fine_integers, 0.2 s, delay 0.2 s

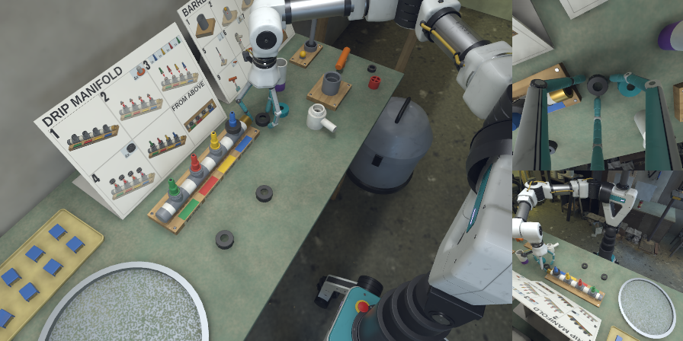R 594 -254 18, 0 0 -100, -80 -60 0, 56, tips 0 -34 199, 30 17 199, -30 17 200. Base. Camera 223 403 827, 29 -49 -82, -85 -52 1
59446,-25396,1800,28108,-13997,-8,5569,0,-3402,19917,3001,1682,19903,-2990,1685,19979,0,0,0

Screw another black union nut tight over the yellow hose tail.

59495,-25419,1357,28179,-13881,1,5483,0,-3324,19913,2905,1638,19951,-2852,1636,19979,8,9,0
